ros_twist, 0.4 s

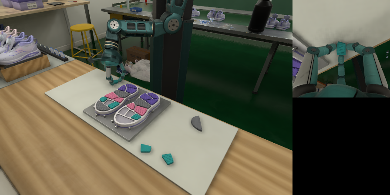R 141 -361 844, 0 0 -100, -91 42 0, 33, tips 0 -24 152, 21 12 152, -22 12 152. Base. Camera 934 -347 1300, -79 15 -59, 19 98 -1

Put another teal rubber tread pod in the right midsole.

twist: {linear: {x: 0.000, y: 0.000, z: 0.020}, angular: {x: 0.00, y: 0.00, z: 0.00}}
gripper: {position: 0.012}
thumb: {thumb_x: 0.000, thumb_y: 0.011, thumb_z: -0.004}
index: {index_x: -0.013, index_y: -0.010, index_z: -0.006}
middle: {middle_x: 0.015, middle_y: -0.009, middle_z: -0.006}
cmd_vel: {linear: {x: 0.000, y: 0.000}, angular: {z: 0.000}}
